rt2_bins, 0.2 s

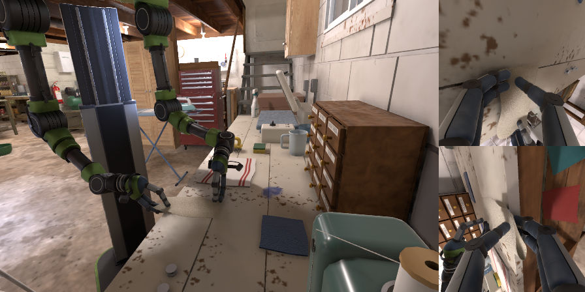R 448 55 846, 58 58 -57, -40 -40 -82, 3, tips 0 -11 147, 12 9 149, -12 8 148. L 535 217 860, 40 -40 -82, 58 -58 57, 7, tips 0 13 145, 12 -10 146, -12 -10 146. Camera 1137 -127 1278, -81 49 -31, 53 85 -5

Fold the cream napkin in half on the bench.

0 128 128 128 128 128 128 255 128 138 125 128 125 125 128 125 126 128 128 128 128 128 128 232 128 128 128 128 127 129 128 126 128
